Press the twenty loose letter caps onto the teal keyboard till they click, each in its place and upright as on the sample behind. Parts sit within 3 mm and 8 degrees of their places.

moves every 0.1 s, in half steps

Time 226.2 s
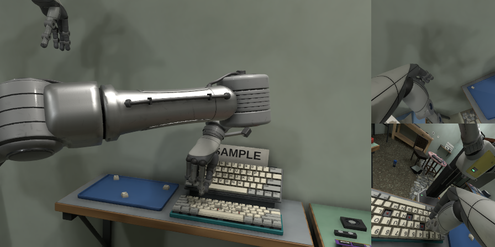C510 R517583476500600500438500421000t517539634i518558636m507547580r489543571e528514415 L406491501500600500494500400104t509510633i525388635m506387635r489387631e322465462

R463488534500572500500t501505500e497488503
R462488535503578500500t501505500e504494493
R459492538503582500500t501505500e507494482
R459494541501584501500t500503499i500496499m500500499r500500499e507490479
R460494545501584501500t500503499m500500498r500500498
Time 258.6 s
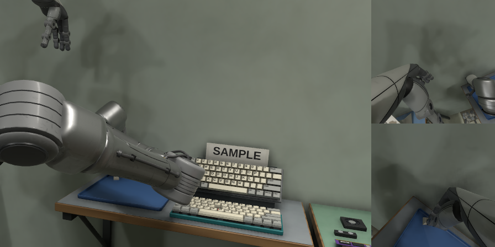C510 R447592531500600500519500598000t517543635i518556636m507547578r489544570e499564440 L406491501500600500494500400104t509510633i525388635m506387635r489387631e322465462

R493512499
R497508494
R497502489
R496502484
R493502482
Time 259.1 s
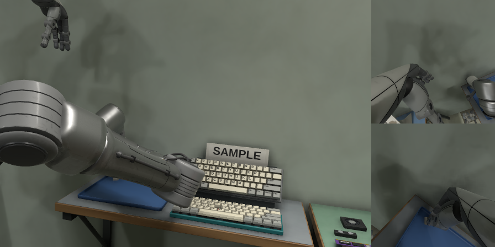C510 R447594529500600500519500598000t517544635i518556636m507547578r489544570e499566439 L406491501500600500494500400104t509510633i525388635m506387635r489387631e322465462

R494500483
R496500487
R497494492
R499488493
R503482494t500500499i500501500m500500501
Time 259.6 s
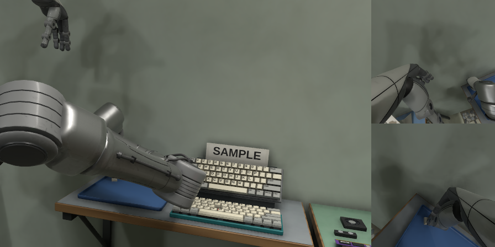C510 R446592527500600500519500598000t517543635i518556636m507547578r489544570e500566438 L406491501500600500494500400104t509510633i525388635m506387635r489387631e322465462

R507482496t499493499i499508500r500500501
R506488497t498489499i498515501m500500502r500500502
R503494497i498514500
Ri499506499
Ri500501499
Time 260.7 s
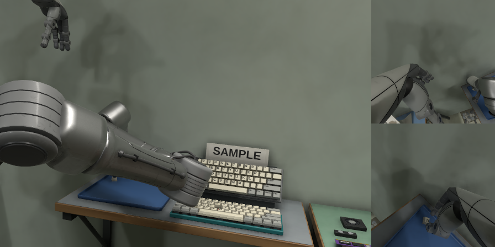C510 R446592527500600500497500600010t516532634i516569635m507547581r489544572e503564437 L406491501500600500494500400104t509510633i525388635m506387635r489387631e322465462

R493502501501456501500
R494504500501466501500
R496512499500482500500
R497518497
R497516497
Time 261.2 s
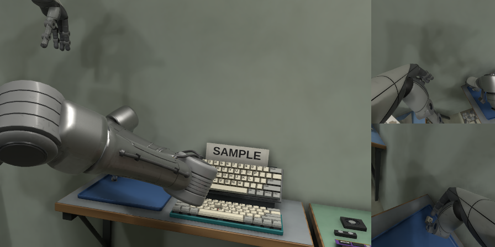C510 R446595527500600500477500597010t516532634i516569635m507547581r489544572e506562435 L406491501500600500494500400104t509510633i525388635m506387635r489387631e322465462

R499510499t500502500i500498500
Rt501505500i501495500
Rt500502500i500498500
Rt500503499i500497499m500500498r500500498
Rt500503499i500497499m500500497r500500497
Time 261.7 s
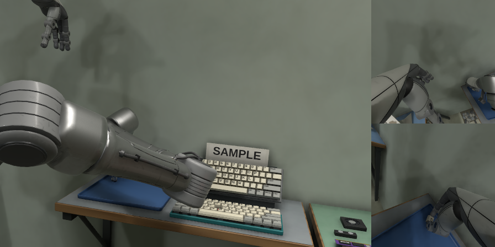C510 R446596527500600500477500597004t516536634i517565635m507547579r489544570e506563434 L406491501500600500494500400104t509510633i525388635m506387635r489387631e322465462

Rm500500497r500500497
Rt500502500m500500497
Rr500500499
R497496497
R499490499r500500499
R499484499
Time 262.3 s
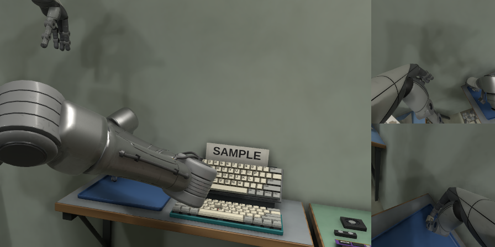C510 R446595527500600500477500597004t516536634i517565635m507547576r489544568e506563435 L406491501500600500494500400104t509510633i525388635m506387635r489387631e322465462

R499476499
R497472497
R497480497
hold
hold
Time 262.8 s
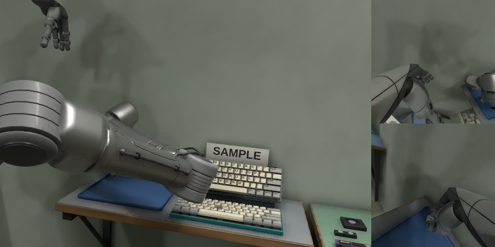C510 R446591527500600500477500597004t516536634i517565635m507547576r489544567e506561435 L406491501500600500494500400104t509510633i525388635m506387635r489387631e322465462

hold
R503488494500494500500
R511480489500486500500
R525476480501476501500e534472477
R538480470500466500500e544464468
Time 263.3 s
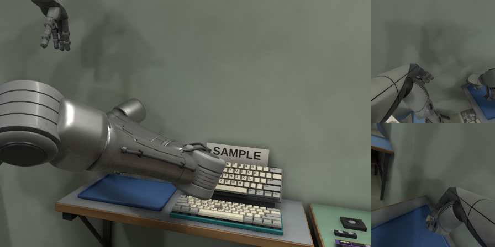C510 R450588524500600500465500594004t516536634i517565635m507547576r489544567e510558433 L406491501500600500494500400104t509510633i525388635m506387635r489387631e322465462

R550482462500454500500
R559482455500444500500
R571484449499436501500
R578486445499430501500
R582488441499424501500
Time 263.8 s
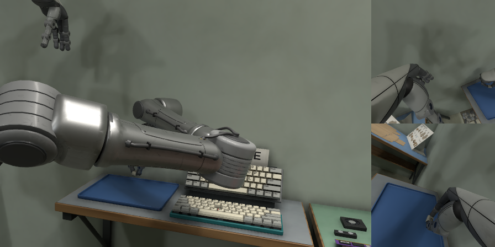C510 R468585512500600501420500561004t516536634i517565635m507547576r489544567e523545420 L406491501500600500494500400104t509510633i525388635m506387635r489387631e322465462

R586488436497418500500
R592490434497414500500
R593490432497412500500
R595494431497410500500
R595496431497412500500
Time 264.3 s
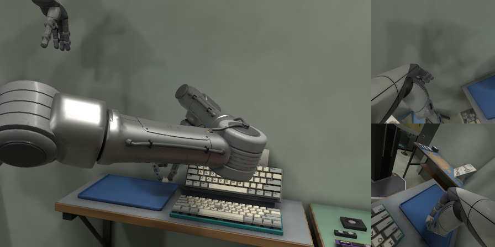C510 R493583495500600502401500486004t516536634i517565635m507547576r489544567e527539415 L406491501500600500494500400104t509510633i525388635m506387635r489387631e322465462

R592498431496412499500e496478516
R589500434496414499500t500503499e500452511
R585500438497420497500e503440508
R579502441497426497500e503444503
R572504445497432497500t500502500e503452500
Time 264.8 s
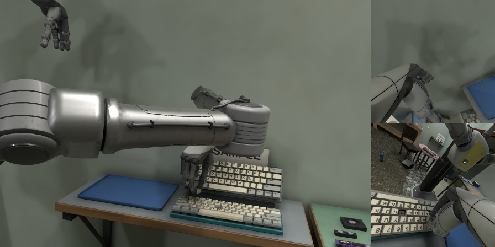C510 R515584479499600501435500424003t516537634i517565635m507547576r489544567e529527415 L406491501500600500494500400104t509510633i525388635m506387635r489387631e322465462

R565506452497438497500e501456499 Le504504501
R555508459497448497500e500464497
R544510465497458497500e500470497
R530512473499470496500e500482500
R517512483500480497500e500496500
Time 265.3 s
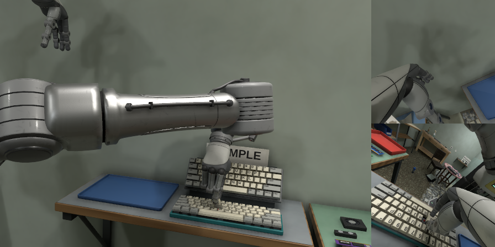C510 R527587470500600500469500405003t516537634i517565635m507547576r489544567e530518412 L406491501500600500494500400104t509510633i525388635m506387635r489387631e322465462

R508508492e499504507
Re497502508
hold
hold
R496500496
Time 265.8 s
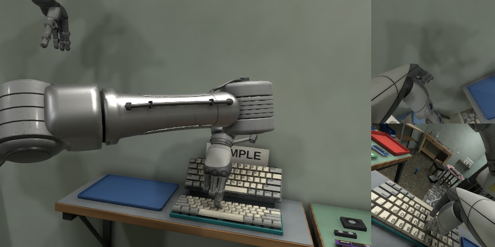C510 R528588470500600500472500404003t516537634i517565635m507547576r489544567e530517412 L406491501500600500494500400104t509510633i525388635m506387635r489387631e322465462

R496504496
R499506496
hold
R499500499t500501500i500499500
Rt500499500i500501500
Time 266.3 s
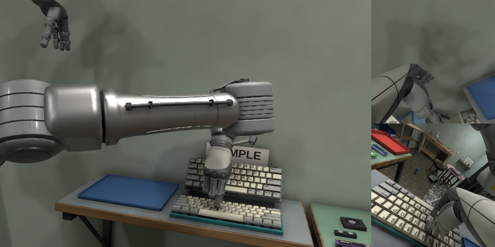C510 R528589469500600500471500404003t516537634i517565635m507547576r489544567e530518412 L406491501500600500494500400104t509510633i525388635m506387635r489387631e322465462

hold
Rt500498500i500501500
Rt500498500i500501500
Rt500497500i500502500
Rt499496501
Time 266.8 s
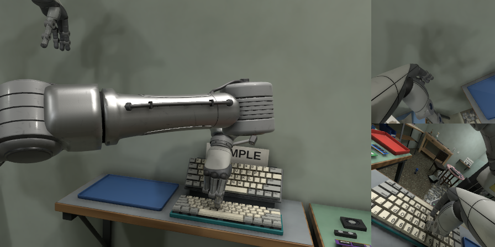C510 R528590469500600500471500404005t516536634i517567635m507547576r489544567e530518412 L406491501500600500494500400104t509510633i525388635m506387635r489387631e322465462

Rt499496501
R497492500503500500500t499495501
R499488504504500499500
R503488514508500497500m500500501r500500501
R506492520513500496500t500500499i499501500m500500502r500500502
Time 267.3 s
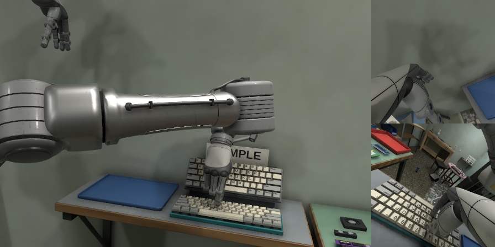C510 R529588472501600505472505404010t515531635i517568635m507547577r489544568e530517411 L406491501500600500494500400104t509510633i525388635m506387635r489387631e322465462

R504496516m500500502r500500503
R500500506t500501500m500500502
R499502501m500500502r500500502
R499504499
R497506497
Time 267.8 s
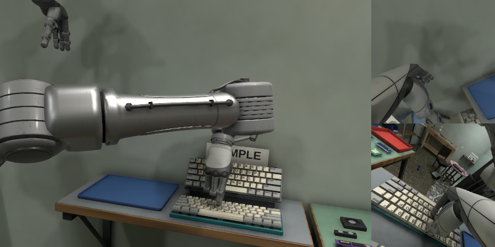C510 R530589474502600507472507404010t515532635i516569635m507547580r489544571e530518412 L406491501500600500494500400104t509510633i525388635m506387635r489387631e322465462

R497506497i500501500
hold
R499504499
hold
Ri500503501
R499502499
R499494501494500503500
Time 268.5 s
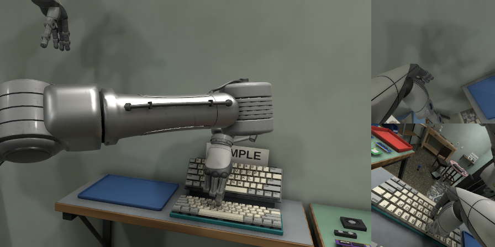C510 R529589474502600507472507404010t515532635i517568635m507547580r489544571e530518412 L406491501500600500494500400104t509510633i525388635m506387635r489387631e322465462

R499486501487500504500e486500534
R500482500489504503500e487494530
R500484497494510500500i500499500e492488514
R503486494500518500500
R506488494500526500500
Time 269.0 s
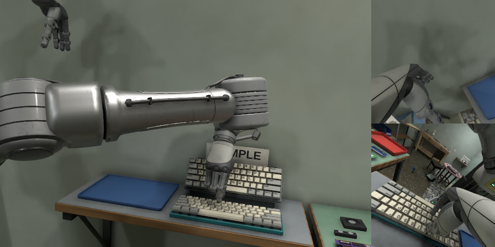C510 R530586474500600500465500406010t515532635i517570636m507547580r489544571e528516416 L406491501500600500494500400104t509510633i525388635m506387635r489387631e322465462

R508488494500538500500
R511490494500546500500
R514490494500552500500
R516490493500558500500
R517488492500564500500
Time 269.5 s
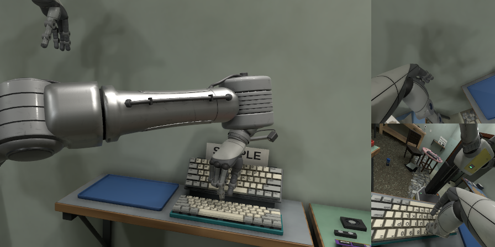C510 R534584473500600499428500430010t515532635i517570636m507547580r489544571e530515412 L406491501500600500494500400104t509510633i525388635m506387635r489387631e322465462

R518488490501570499500
R518490490503574500500
R520490492501578501500
R523490492501582501500
R523490492503584500500
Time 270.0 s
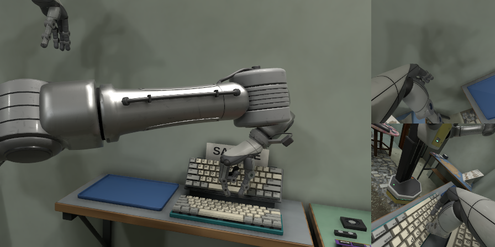C510 R540582471500600499400500492010t515532635i517570636m507547580r489544571e533511400 L406491501500600500494500400104t509510633i525388635m506387635r489387631e322465462

R521490490503584500500
R521490490503584500500
R521492490503586500500
R521494490503584500500
R521494490501582499500
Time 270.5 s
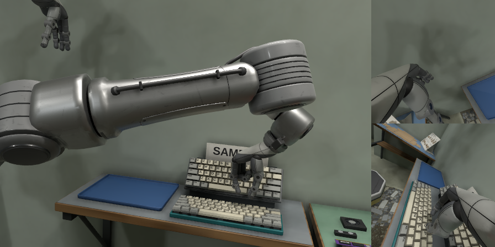C510 R546581469500600499424500565010t515532635i517570636m507547580r489544571e534501381 L406491501500600500494500400104t509510633i525388635m506387635r489387631e322465462

R521494490501580499500
R520496492501576499500
R517496492501572499500
R517498492501568499500
R516498493503564497500
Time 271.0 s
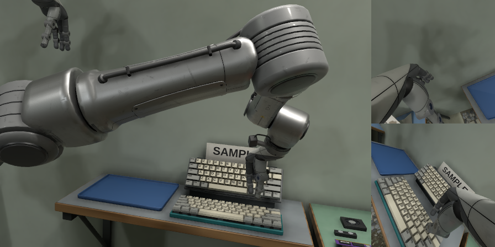C510 R552580467499600498484501599010t515532635i517570636m507547580r489544571e532492369 L406491501500600500494500400104t509510633i525388635m506387635r489387631e322465462

R511498494503556497500
R507498496504548499500
R504500496501540499500e500502492
R504502496501532499500
R503504497501522499500
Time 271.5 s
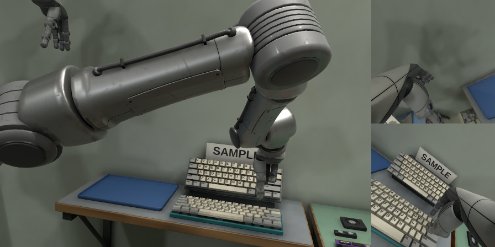C510 R555580467500600500526501597010t515532635i517570636m507547580r489544571e531490365 L406491501500600500494500400104t509510633i525388635m506387635r489387631e322465462

R501506496501514499500
hold
hold
hold
R494482489t500499500i500501500
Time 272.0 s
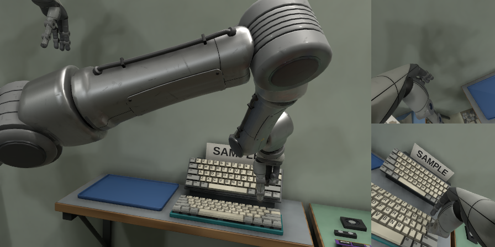C510 R556581467500600500532500595010t515532635i517570636m507547580r489544571e531490365 L406491501500600500494500400104t509510633i525388635m506387635r489387631e322465462

R492464477t499496500i499504500
R489450460t499492500i500508500
R484444448t499490500i500510500
R483442438t498489500i500511500
R480442432t498489500i499511500
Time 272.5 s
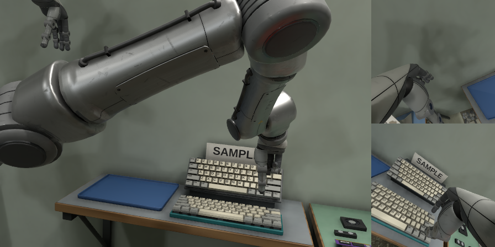C510 R553570456501600501532499595027t514521635i517581636m507547580r489544571e524479355 L406491501500600500494500400104t509510633i525388635m506387635r489387631e322465462

R480444426t498489499i499510500
R480446426t498490499i500510500
R482452434t498490500i500510500
R483458443t498489500i500511500
R486470458t498489500i500511500
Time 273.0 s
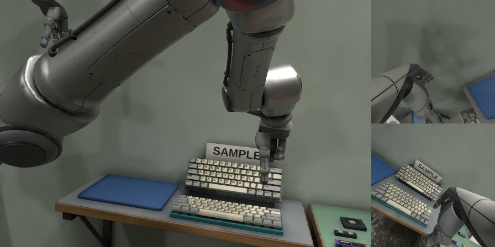C510 R549556439501600501532499595053t511504634i516599636m507547580r489544571e511468340 L406491501500600500494500400104t509510633i525388635m506387635r489387631e322465462

R490480470t498490499i500510499
R496490484t499490499i501509499
R497496494
Ri500503499
hold
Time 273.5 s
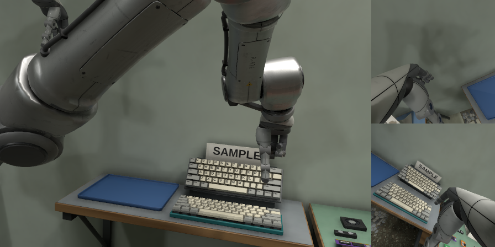C510 R548554435500600500532500595073t509490633i517611634m507547580r489544571e508467337 L406491501500600500494500400104t509510633i525388635m506387635r489387631e322465462

hold
hold
hold
hold
hold
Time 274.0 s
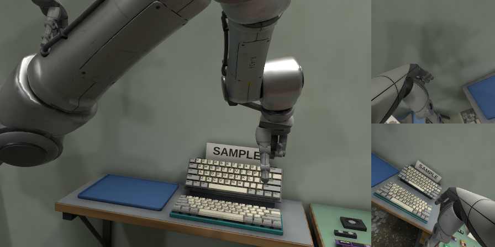C510 R548554435500600500532500595073t509490633i516612634m507547580r489544571e508467337 L406491501500600500494500400104t509510633i525388635m506387635r489387631e322465462

hold
hold
hold
hold
hold
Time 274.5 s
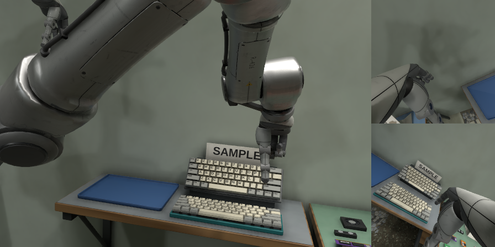C510 R548554435500600500532500595073t509490633i516612634m507547580r489544571e508467337 L406491501500600500494500400104t509510633i525388635m506387635r489387631e322465462

done
